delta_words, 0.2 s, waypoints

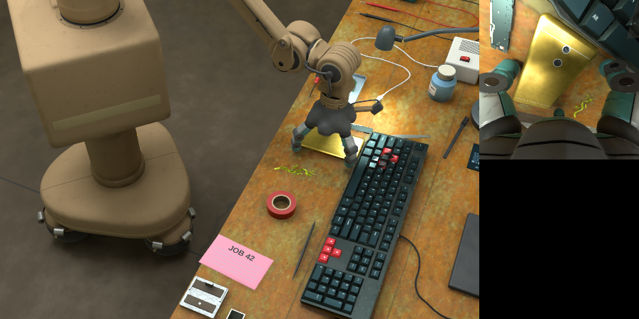R 177 1056 966, -2 100 -6, -40 -6 -91, 120, tips 0 -70 120, 61 35 119, -61 35 119. Camera 1080, -2 75 66, 100 2 0

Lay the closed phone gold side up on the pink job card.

R down 1 open 1t500499499i501501500m500501500
